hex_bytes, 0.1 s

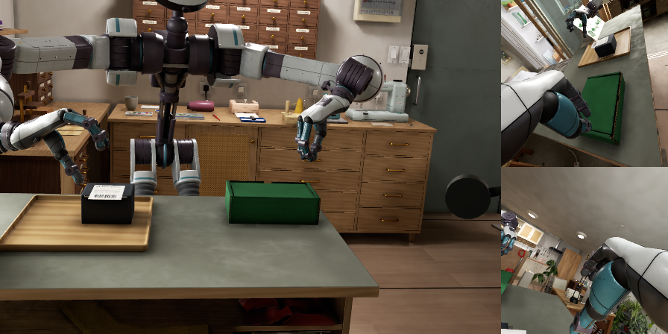R -331 297 1237, 83 54 -11, 51 -83 -21, 85, tips 15 -14 151, 30 91 155, 6 92 155. L 182 337 1535, -7 100 -5, 74 9 66, 5, tips 21 -45 154, 30 -70 155, 6 -70 154. Base. Camera 1361, 1 24 97, 100 -6 0

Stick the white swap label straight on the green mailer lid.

8437847B381F84977548F800800800800800800800800800800800800800800800F64800800800800800800800800800800800800
